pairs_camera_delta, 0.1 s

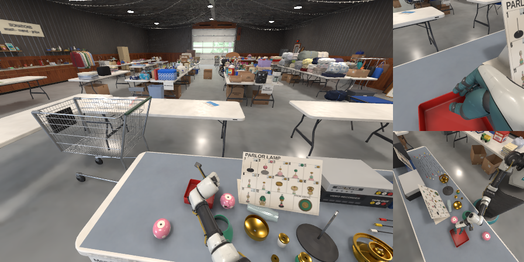R 47 280 855, -40 43 81, 79 -29 54, 22, tips 14 31 126, 19 66 129, 3 70 129, -14 70 126, -32 71 112. Base. Camera 1530, 0 -88 -47

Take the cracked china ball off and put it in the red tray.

position x=+22 y=+10 z=-10 rotation rx=-1.1 ry=+5.5 rz=+2.4 grip=+74 thumb thumb_x=+1 thumb_y=-44 thumb_z=-3 index index_x=+1 index_y=+34 index_z=-3 middle middle_x=+2 middle_y=+33 middle_z=-2 ring ring_x=+2 ring_y=+36 ring_z=-4 little little_x=+3 little_y=+32 little_z=-9 | base forward=+0 left=+0 turn_left=+0.0
